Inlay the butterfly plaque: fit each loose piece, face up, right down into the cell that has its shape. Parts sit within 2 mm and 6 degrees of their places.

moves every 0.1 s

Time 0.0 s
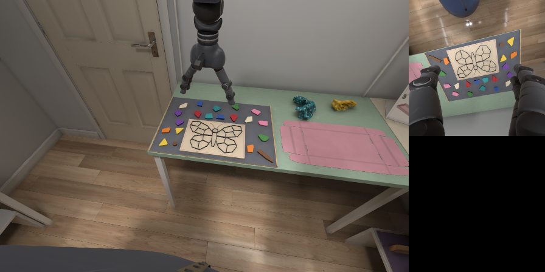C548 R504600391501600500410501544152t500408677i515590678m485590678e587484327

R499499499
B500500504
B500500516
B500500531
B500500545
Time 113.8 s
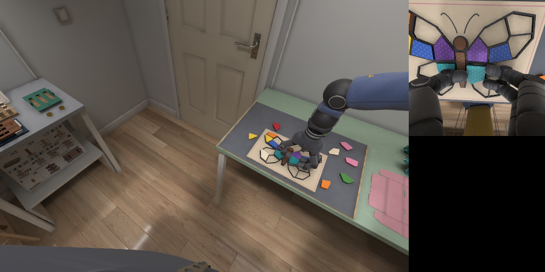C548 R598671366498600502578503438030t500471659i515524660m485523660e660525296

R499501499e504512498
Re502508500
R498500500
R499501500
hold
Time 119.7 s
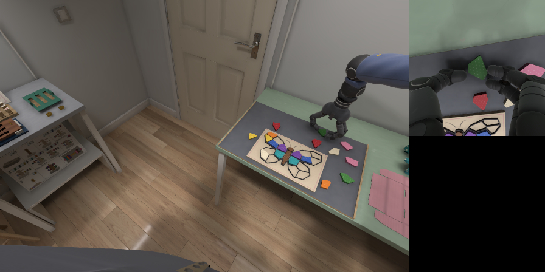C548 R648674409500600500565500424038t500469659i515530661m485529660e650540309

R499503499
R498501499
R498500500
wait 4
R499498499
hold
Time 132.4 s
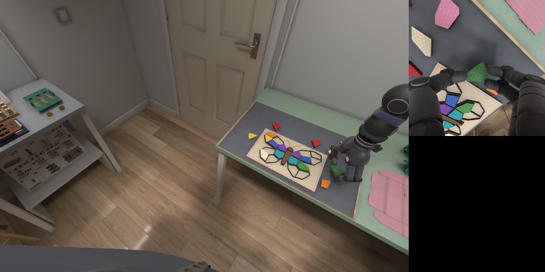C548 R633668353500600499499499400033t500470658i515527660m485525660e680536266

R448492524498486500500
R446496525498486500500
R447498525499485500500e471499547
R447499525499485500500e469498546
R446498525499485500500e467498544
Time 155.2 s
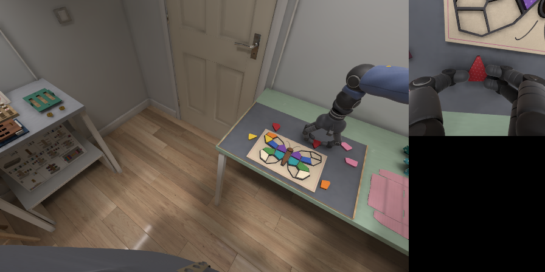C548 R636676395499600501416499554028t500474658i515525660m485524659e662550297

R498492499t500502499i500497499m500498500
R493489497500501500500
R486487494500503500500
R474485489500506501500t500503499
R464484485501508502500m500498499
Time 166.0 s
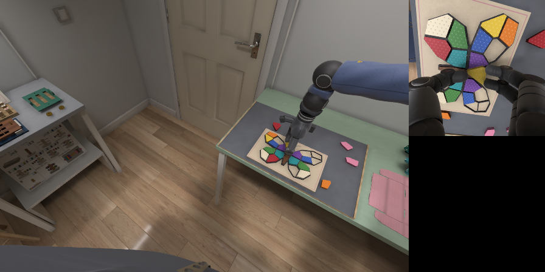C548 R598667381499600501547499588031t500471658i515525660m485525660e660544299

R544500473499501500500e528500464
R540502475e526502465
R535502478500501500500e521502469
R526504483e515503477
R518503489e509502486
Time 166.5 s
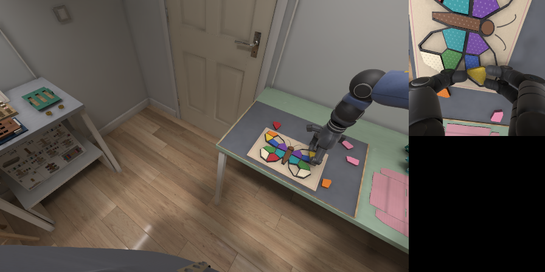C548 R618667368498600502548499588031t500471658i515525660m485525660e672543281

R510502494e506503491
R504502496e502504497
hold
hold
R499499499
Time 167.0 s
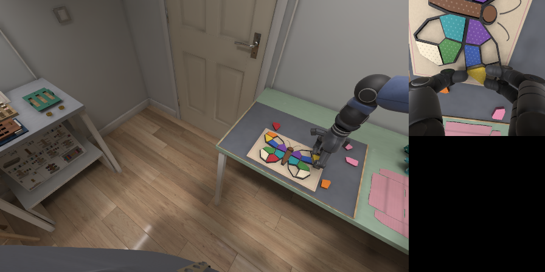C548 R622669366498600501548500588031t500471658i515525660m485525660e674544279

hold
hold
hold
R499500499
R498502499501500499500
R498503498502500498500
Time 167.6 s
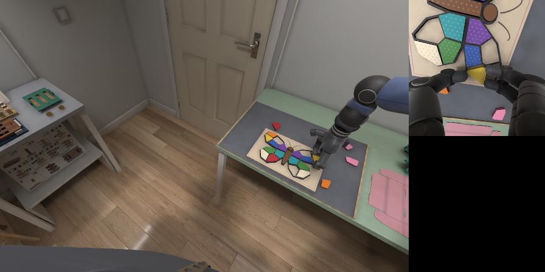C548 R622670366499600502548498588031t500471658i515525660m485525660e674544279

R499503498
R499502500
R499501500
R499500500
R499500500
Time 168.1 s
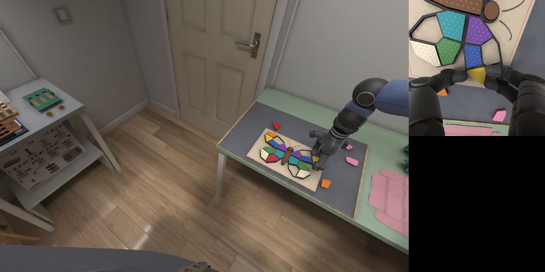C548 R622671366500600503548497588031t500471658i515525660m485525659e674545279

R499501499
R499502499
R499498500
R499498499
hold
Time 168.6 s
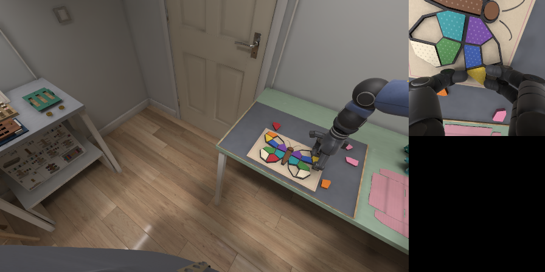C548 R622672366500600503548497588031t500471658i515525661m485525659e674545279

hold
hold
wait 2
R499499499503498503500
R499500499506497505500
hold
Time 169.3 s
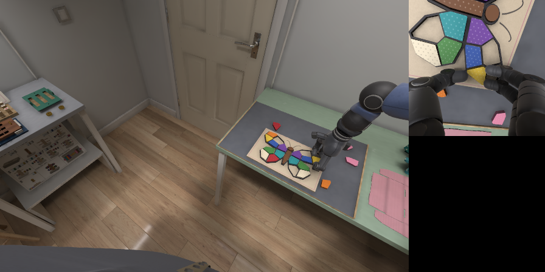C548 R622672366496600508546495589031t500471658i515525661m485525659e677547274

R499501499502500501500
R498499500500500500500
hold
R499497500
Rt500503499i500496498m500497499
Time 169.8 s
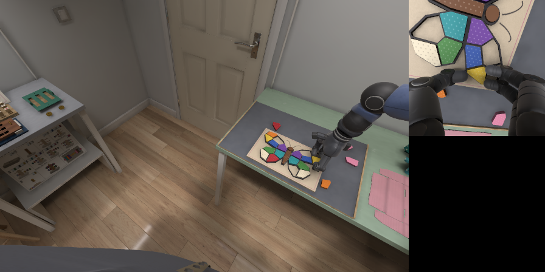C548 R622672366496600508546495589031t500471658i515525661m485525660e677547273

hold
hold
Rt500502499i500497499m500498499
Rt500501500i500499500m500499500
R499498499501500500500t500499500i500501500m500501500
Rt500497500i500503500m500503500
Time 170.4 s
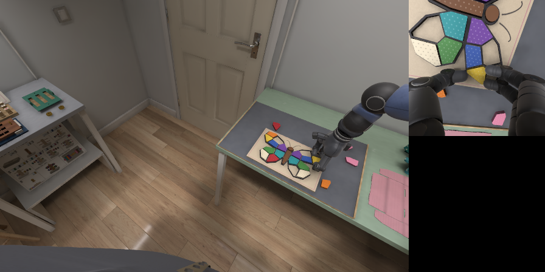C548 R622672366496600509546494589032t500471659i515525660m485525660e677547273

Rt500496500i500504500m500504500
Rt500498500i500504500m500504500
hold
Rt500501500
R499499500
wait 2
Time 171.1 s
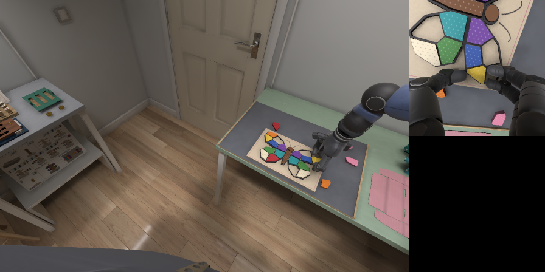C548 R622672366496600509546494589038t500469659i515530661m485529660e678547273

R499495499
R500492499
R505489500499501500500
R514488500499502500500
R527491500498503499500
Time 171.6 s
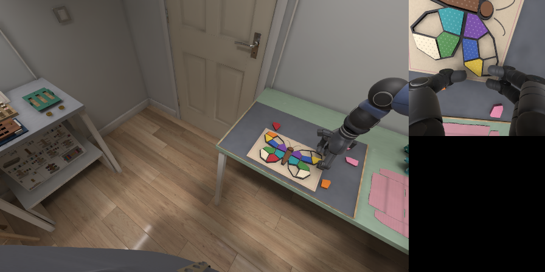C548 R627668366496600508548495588038t500469659i515530661m485529660e678546271

R539496500498504499500e504498491
R549499500497505498500e505497490
R554500499497505498500e503499493
R550502500497505498500e502501496
R544503500497505498500e500503500
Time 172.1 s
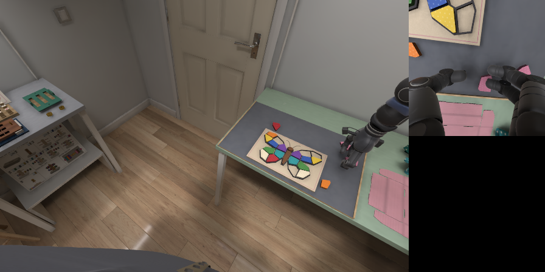C548 R653669366498600503555499583038t500469659i515530661m485529660e680544266

R533504500498504498500e499504502
R523504500499503499500e500505501
R513502499e499504502
R506501499
R501500499500500499500
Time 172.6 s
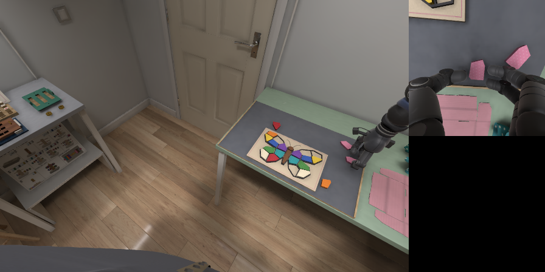C548 R663670366499600501558500581038t500469659i515530661m485529660e680544266

hold
hold
hold
hold
R499500500
R498502500
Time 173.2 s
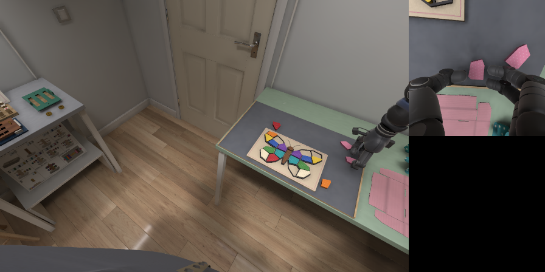C548 R663671366499600501558500581038t500469659i515530661m485529660e680544266

R498503500
R498504500499500499500
R499504499
R499503500
R499502500
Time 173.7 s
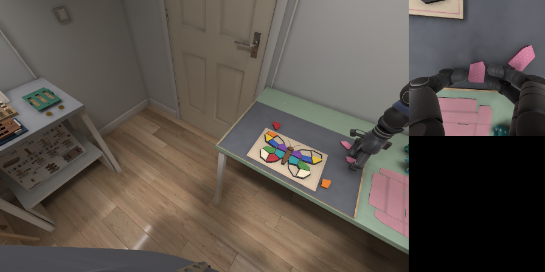C548 R663674366500600500558500581038t500469659i515530661m485529660e680546268

R498501500
R499500499
hold
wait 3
Rt500505500i500495500m500496501
Rt500506500
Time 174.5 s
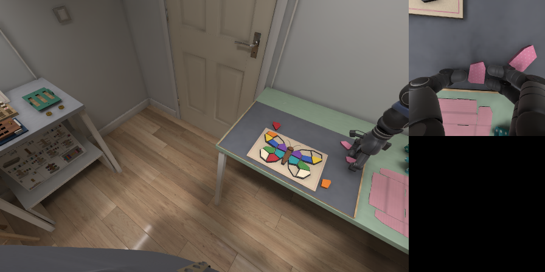C548 R663674366500600500558500581036t500470659i515529660m485529660e680546268

Ri500494500m500495500
Rt500503500i500494500m500494500
Rt500499500i500494500m500494500
Ri500499499m500499499
Rt500501498i500499498m500499498
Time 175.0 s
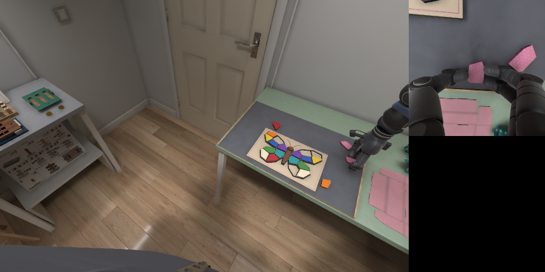C548 R663674366500600500558500581027t500473659i515522661m485523661e680546268

hold
Rt500504499i500498500m500498500
Rt500504499
hold
Rt500505498i500497499m500497499
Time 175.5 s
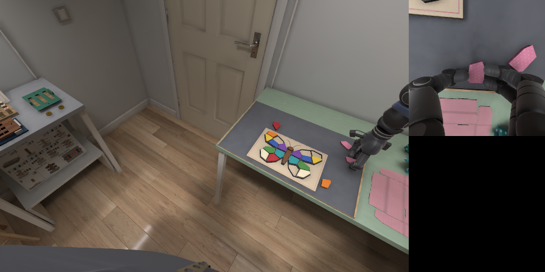C548 R663674366500600500558500581026t500474659i515522660m485523660e680546268

hold
hold
R498496500
R497493500
R493489501500498500500
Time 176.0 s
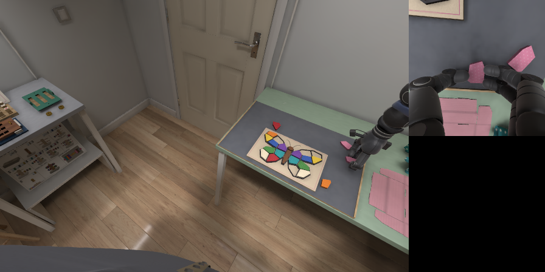C548 R662673366500600500558500581026t500474659i515522660m485523660e680546267

R486486502500496500500
R474485505499494501500e494493512
R464486508498491501500e490494520
R455489511498488501500e487494525
R450493511498487501500e484498529
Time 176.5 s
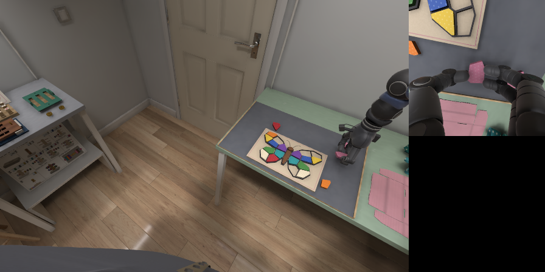C548 R647667370499600498546502589026t500474659i515522660m485523660e676542275

R448496511498487500500e482499531
R449498511498487501500e481500531
R453500510498488501500e480503531
R459501509498490501500e480503529
R469503507498492501500
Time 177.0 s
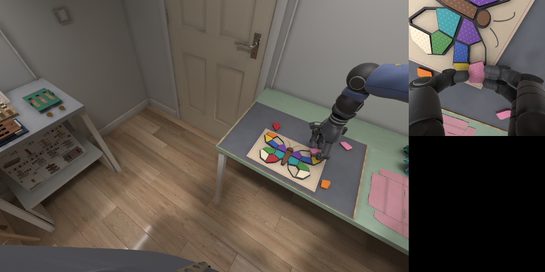C548 R622668376499600494525506597026t500474659i515522660m485523660e666542290

R478503504499494500500
R487501502500497500500
R492500501
hold
hold
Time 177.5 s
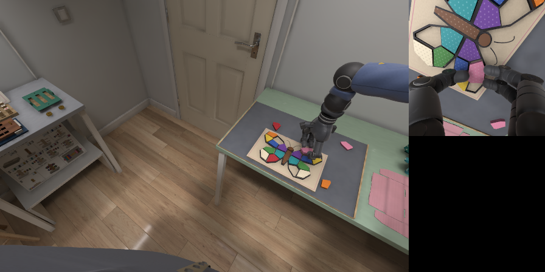C548 R616669377499600493519507598026t500474659i515522660m485523660e663542295

hold
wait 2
R499500499
R499502499
R499503499
R499503499
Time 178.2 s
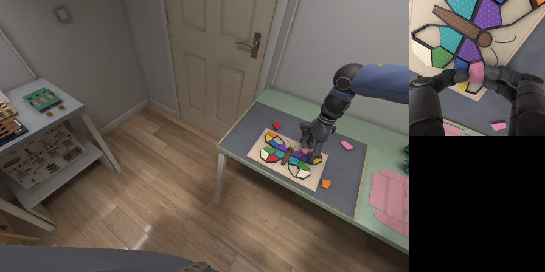C548 R616670377499600493519507598026t500474659i515522660m485523660e663543295

R499503499
R499502500
hold
R499500500
hold
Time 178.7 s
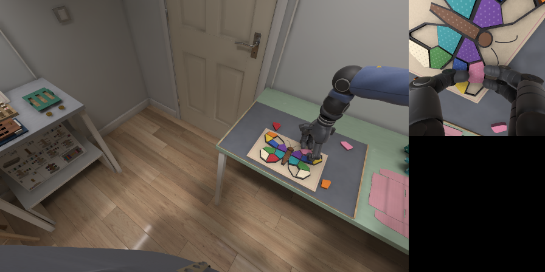C548 R616671377499600493519507598026t500474659i515522660m485523660e663544295

R499501500
hold
hold
hold
hold
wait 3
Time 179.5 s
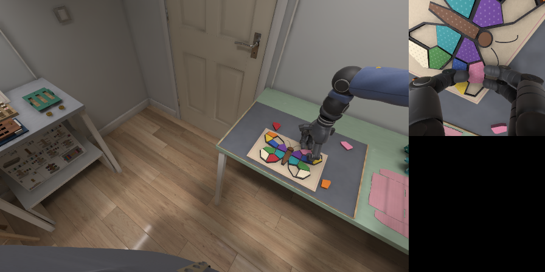C548 R616672377499600493519507598026t500474659i515522660m485523660e663544295

hold
hold
Rt500503499i500498500m500498500
Rt500501500i500499500m500499500
Rt500499500i500501500m500501500
Rt500497500i500503500m500503500
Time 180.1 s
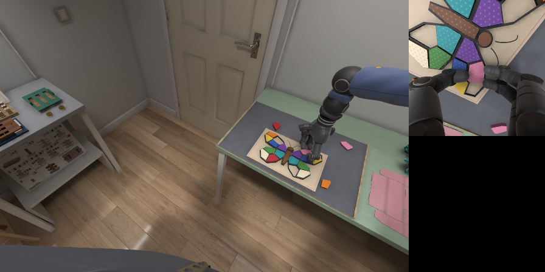C548 R616672377499600493519507598027t500473659i515522660m485523660e663544295

Rt500496500i500504500m500504500
hold
R499498499
hold
hold
hold
